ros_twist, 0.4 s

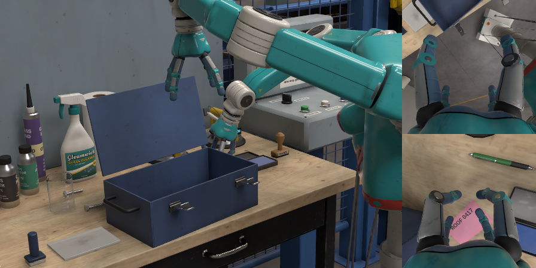R 516 -465 954, 40 -6 -91, -89 -24 -38, 40, tips 0 -27 123, 26 0 123, 0 27 123, -58 0 123. L 486 25 1289, -5 4 -100, -47 -88 -1, 126, tips 0 73 123, 73 0 123, 0 -73 123, -73 0 123. Camera 247 1449 1650, 15 -94 -31, -99 -15 -3

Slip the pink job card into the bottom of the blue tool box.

right_twist: {linear: {x: 0.022, y: -0.027, z: -0.094}, angular: {x: -0.09, y: 0.02, z: 0.06}}
right_gripper: {position: 0.041}
right_thumb: {thumb_x: 0.000, thumb_y: 0.000, thumb_z: 0.000}
right_index: {index_x: 0.000, index_y: 0.000, index_z: 0.000}
right_middle: {middle_x: 0.000, middle_y: 0.000, middle_z: 0.000}
right_ring: {ring_x: 0.000, ring_y: 0.000, ring_z: 0.000}
left_twist: {linear: {x: 0.000, y: 0.000, z: 0.000}, angular: {x: 0.00, y: 0.00, z: 0.00}}
left_gripper: {position: 0.126}
left_thumb: {thumb_x: 0.000, thumb_y: 0.000, thumb_z: 0.000}
left_index: {index_x: 0.000, index_y: 0.000, index_z: 0.000}
left_middle: {middle_x: 0.000, middle_y: 0.000, middle_z: 0.000}
left_ring: {ring_x: 0.000, ring_y: 0.000, ring_z: 0.000}
